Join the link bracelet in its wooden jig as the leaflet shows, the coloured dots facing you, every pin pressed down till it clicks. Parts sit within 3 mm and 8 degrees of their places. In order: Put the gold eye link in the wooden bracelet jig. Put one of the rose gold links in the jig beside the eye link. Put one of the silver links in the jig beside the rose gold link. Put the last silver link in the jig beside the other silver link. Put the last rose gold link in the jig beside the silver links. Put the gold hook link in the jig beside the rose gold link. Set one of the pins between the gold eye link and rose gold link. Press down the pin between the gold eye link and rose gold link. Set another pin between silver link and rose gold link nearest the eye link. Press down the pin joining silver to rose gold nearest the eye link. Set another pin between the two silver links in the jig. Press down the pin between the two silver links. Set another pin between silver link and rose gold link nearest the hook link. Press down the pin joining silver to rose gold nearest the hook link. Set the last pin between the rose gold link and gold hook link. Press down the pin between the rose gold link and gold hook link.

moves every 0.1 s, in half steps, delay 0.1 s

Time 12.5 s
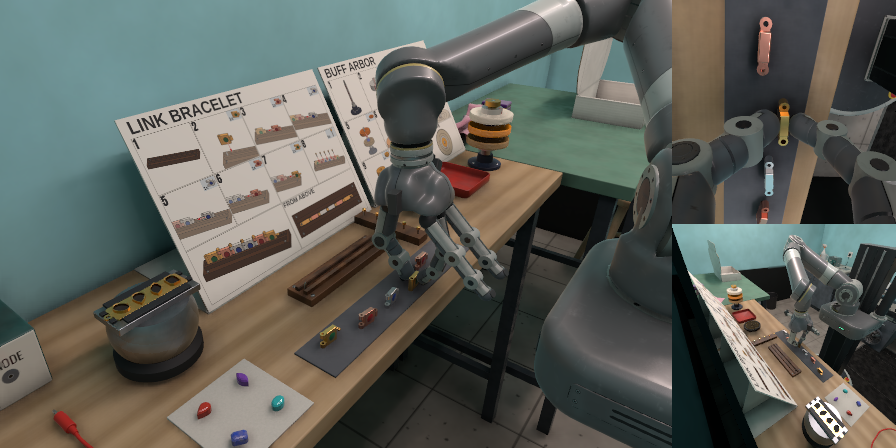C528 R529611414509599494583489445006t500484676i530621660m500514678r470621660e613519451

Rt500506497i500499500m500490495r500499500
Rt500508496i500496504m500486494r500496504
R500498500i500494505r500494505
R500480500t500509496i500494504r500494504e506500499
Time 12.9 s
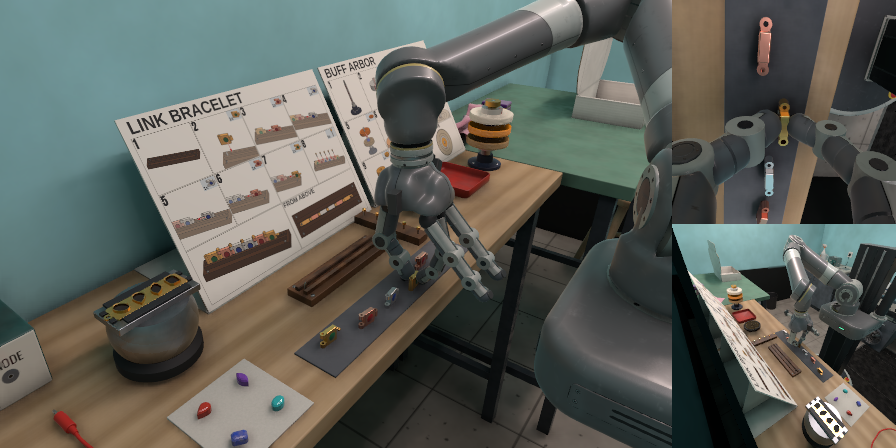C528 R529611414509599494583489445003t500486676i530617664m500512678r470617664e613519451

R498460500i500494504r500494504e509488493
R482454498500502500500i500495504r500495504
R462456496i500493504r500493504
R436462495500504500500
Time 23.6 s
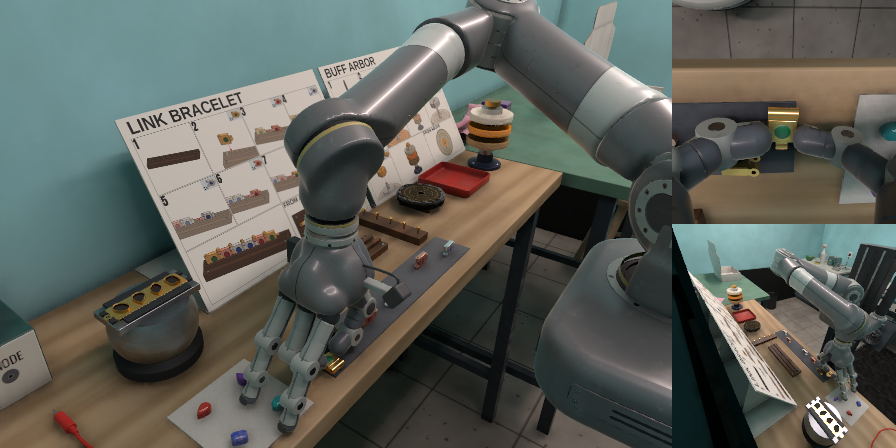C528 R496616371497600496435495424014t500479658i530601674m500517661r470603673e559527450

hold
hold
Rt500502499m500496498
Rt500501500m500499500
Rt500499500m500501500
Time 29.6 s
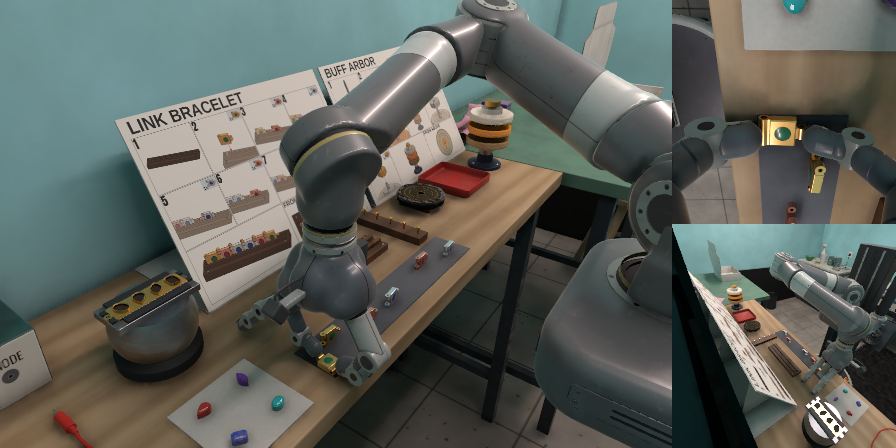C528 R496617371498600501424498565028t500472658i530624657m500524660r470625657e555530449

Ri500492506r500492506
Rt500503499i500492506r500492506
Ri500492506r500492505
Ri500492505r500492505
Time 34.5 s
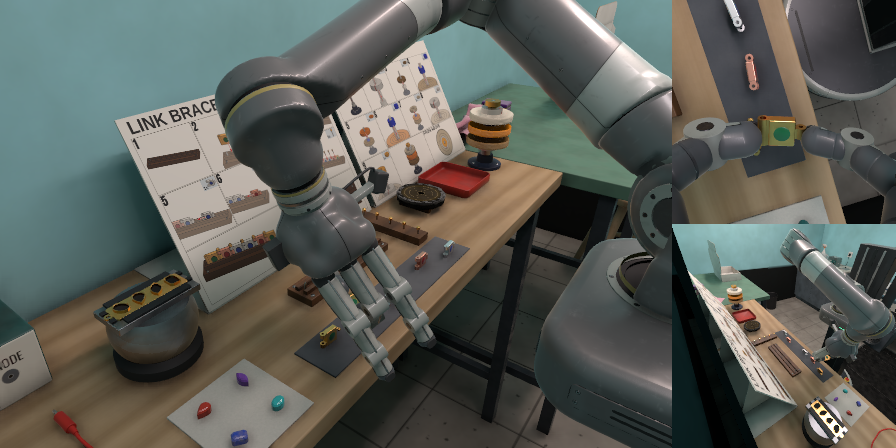C528 R504600379530593519557498418027t500472658i530601674m500523660r470600673e549509435

R504522500504474496500
R502522500513470489500
R500516496524464483500
R499512494531462479500e431478416
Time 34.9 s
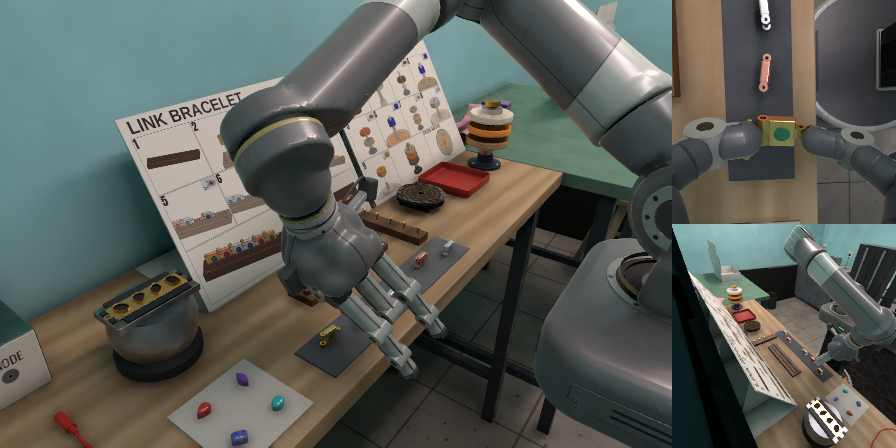C528 R505604380529591531576498435027t500472658i530601674m500523660r470600673e544506429

R498510496532462482500e435482414
R500510498532462484500e442482409
R503508494534460486500e448486405
R503508494535460490500e452492406
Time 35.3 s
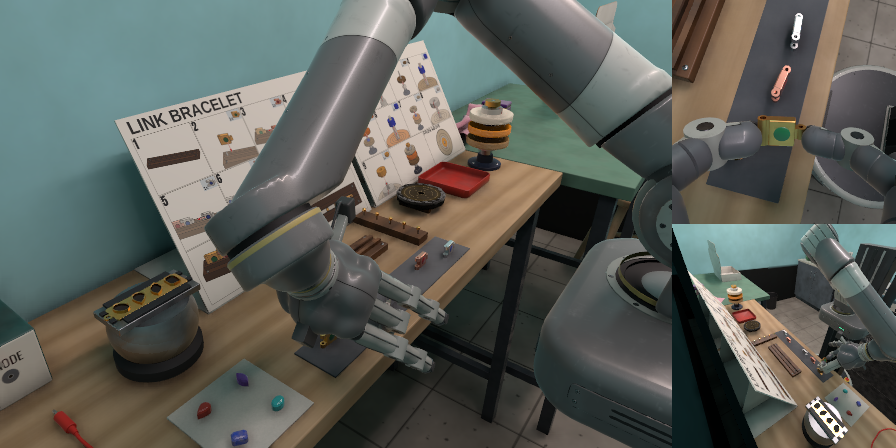C528 R505606379528576559592498460027t500472658i530601674m500523660r470600673e530502410

R502510496535460492500e456498406
R504512498537460494500e459502403
R504512498536460498500e463508401
R504510496536460500500e465514401
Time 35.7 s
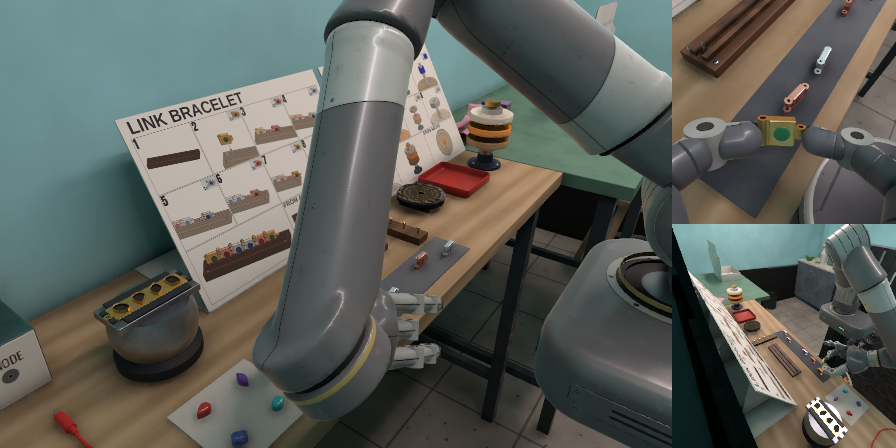C528 R505608379511555583599498489027t500472658i530601674m500523660r470600673e520501389

R504510498536462502500e467522400
R504512498536462506500e470530396
R504514498533462508500e473540398
R504518498522476505500
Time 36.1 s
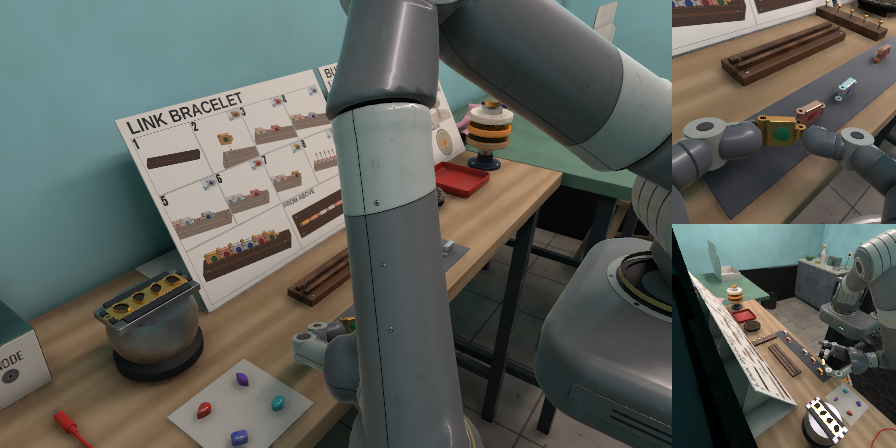C528 R505610379483530594598498518027t500472658i530601674m500523660r470600673e513506367

R502524500
R502522502
R500516500
R500510500
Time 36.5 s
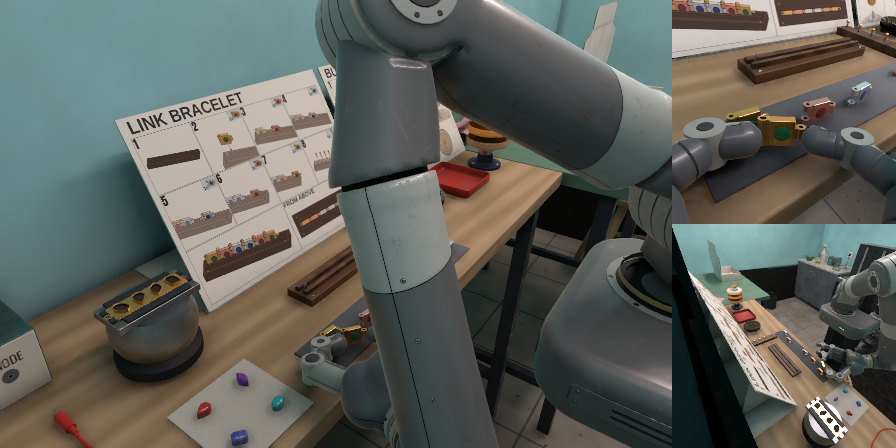C528 R505614379473520594596498528027t500472658i530601674m500523660r470600673e509512358

hold
hold
hold
R500498500500498500500t500502500
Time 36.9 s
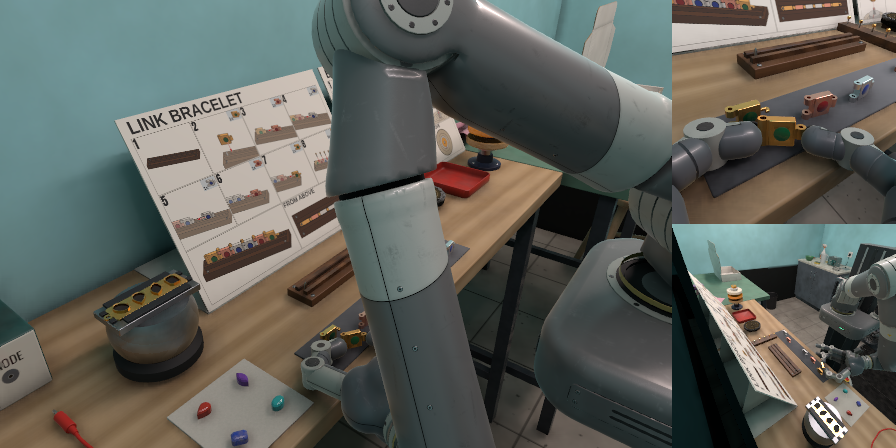C528 R505615379473520594596498528027t500472658i530601674m500523660r470600673e509514358

Rt500501500m500499500
R502500500t500499500m500501500
Rt500498500m500503500
Rt500496500m500504500
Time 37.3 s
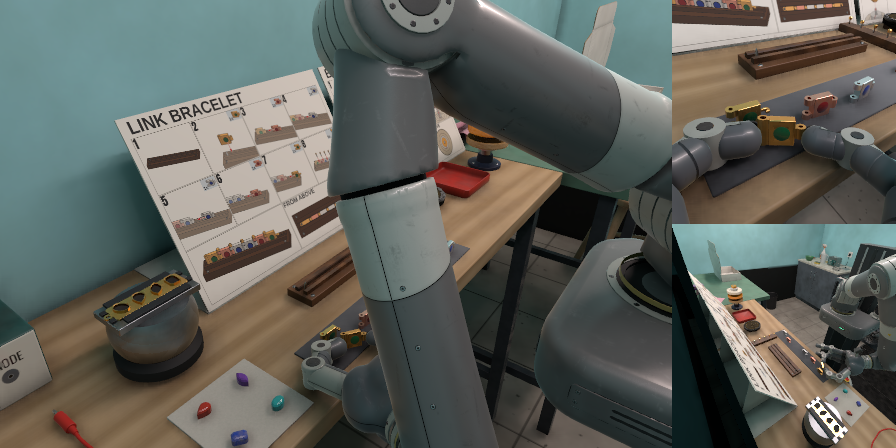C528 R505615379472520594596498529028t500472658i530601674m500523660r470600673e509513357

Rt500492500i500508495m500509500r500508496
Rt500494500i500515490r500514492
Rt500497500i500516489r500516490
Ri500514490r500514490
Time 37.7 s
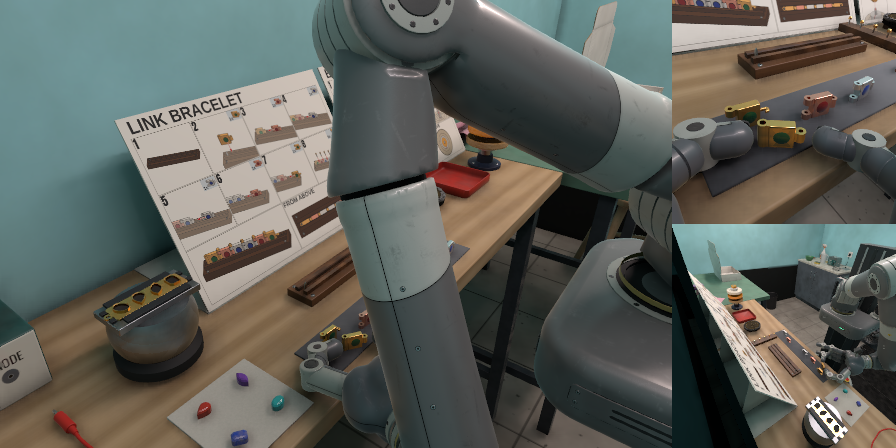C528 R505615379472520594596498529041t500466658i530608670m500531660r470607670e509513357

Ri500510492r500511492
Ri500507495r500508494
hold
R500498500
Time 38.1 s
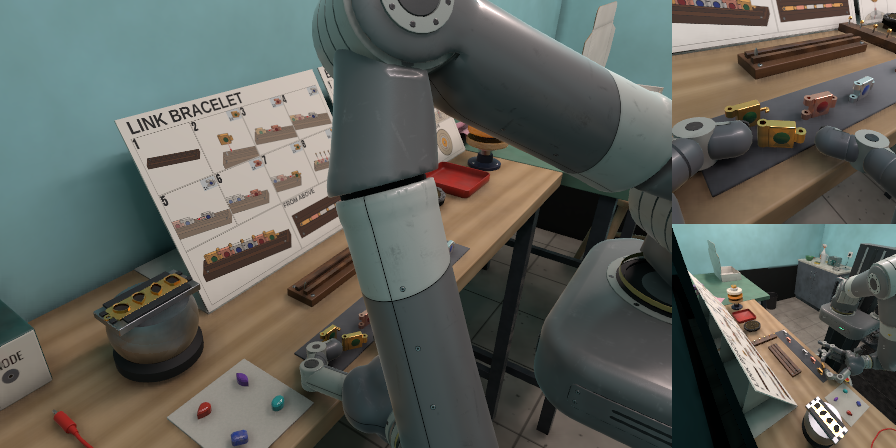C528 R505615379472520594596498529044t500465658i530624658m500532660r470624658e509513357

R500492500
R500484500r500501499
R500480500
R500478500496504500500
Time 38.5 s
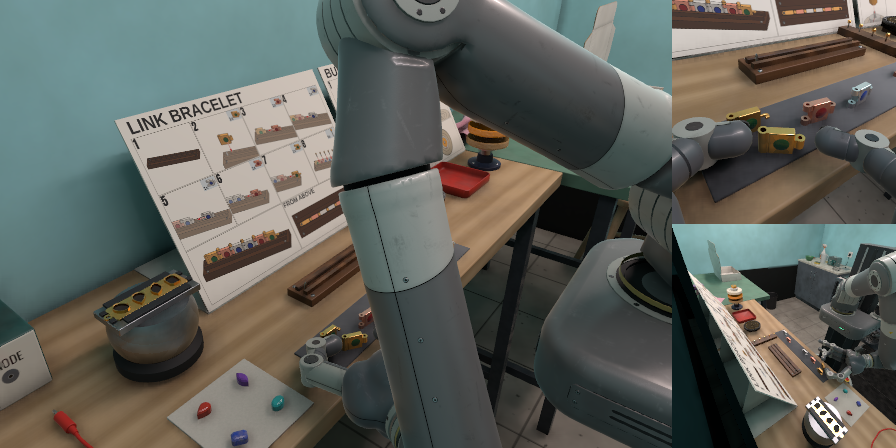C528 R505613379472521594596498529044t500465658i530624657m500533660r470624658e510512358

R498478500476526497500e532446554
R496480502456550495500r500502498e555420585
R494482503444560496500i500500499e573412587
R494482503441560501500e582414572
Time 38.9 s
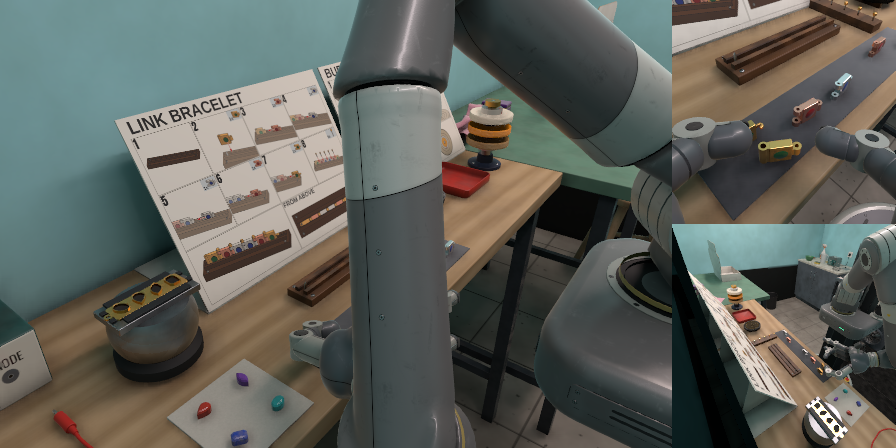C528 R505609379491537593599499510044t500465658i530624657m500533660r470623659e517500368

R496482502443562507500i500501499e588420556
R498482504444562514500e594426541
R496484504445560520500e600430526
R498482504449558524500e599436513
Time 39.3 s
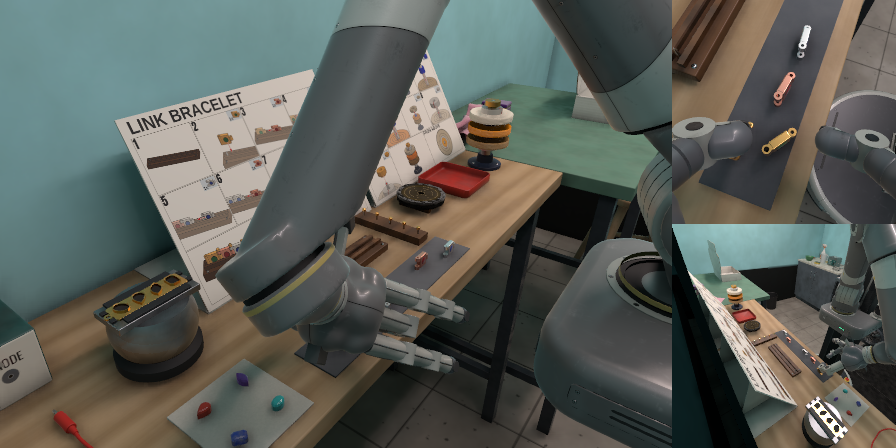C528 R505606379527575561592499460044t500465658i530625656m500533660r470623659e535483380

R498476504457550525500e591448515
R498474504463540526500e587456512
R500478504461524528500e597456493
R504482504456508529500e601460481
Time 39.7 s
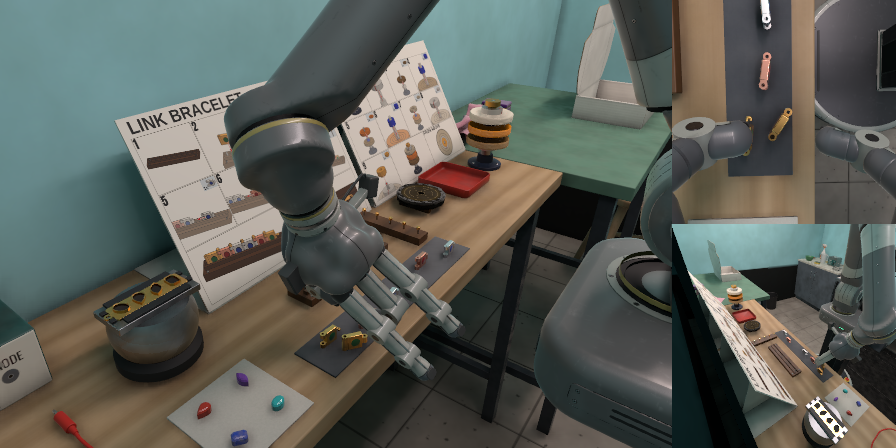C528 R505602379526593525573498432044t500465658i530625657m500533660r470623659e555472382

R502486504467502522500
hold
hold
hold
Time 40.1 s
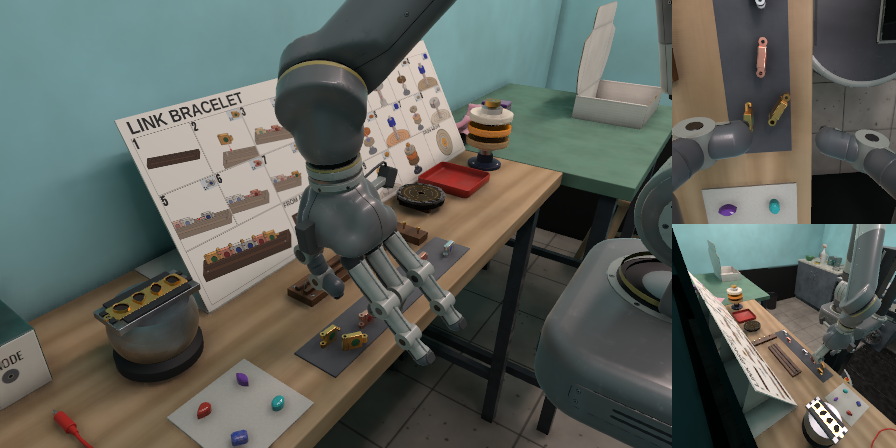C528 R505600379514599507573495431044t500465658i530625657m500533660r470623659e569466379

hold
Rt500496504m500504504
Rt500484514m500518514
Rt500464520m500539519
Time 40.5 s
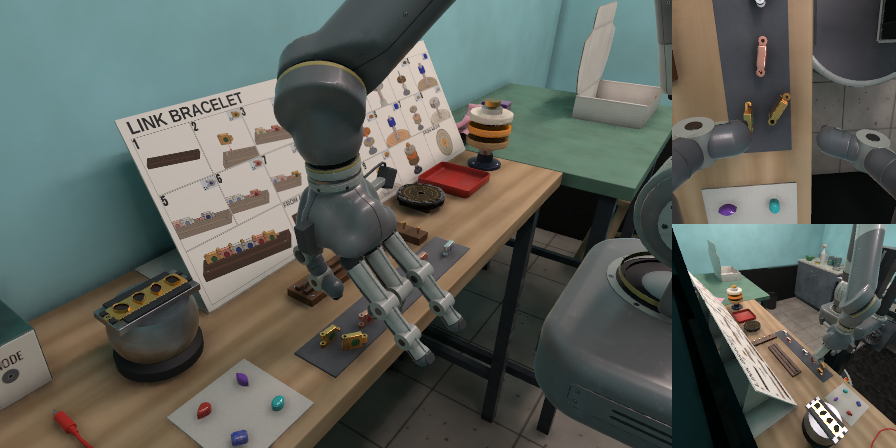C528 R505600379514599507573494431049t500463660i530625657m500535663r470623659e569466379

Rt500455515m500548513
Rt500460505m500532505
Rm500519498
Rt500488497
